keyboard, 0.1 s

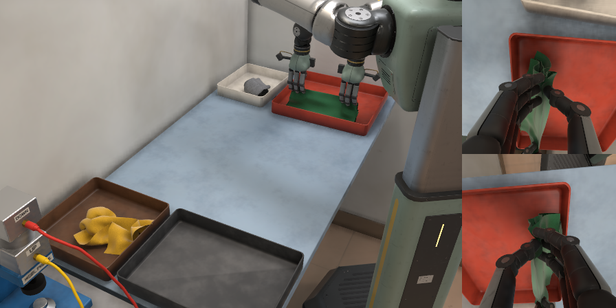R 435 834 1570, -1 100 0, -47 0 -88, 0, tips 0 -7 146, 23 -1 144, 0 10 148, -23 1 146. L 259 832 1664, 0 100 0, 48 0 88, 3, tips 0 16 145, 23 0 146, 0 -4 148, -23 0 146. Base. Camera 933, 0 56 83, 100 0 0

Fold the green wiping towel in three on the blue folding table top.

R> a2 r1 s3 L> a1 r1 s3 x3
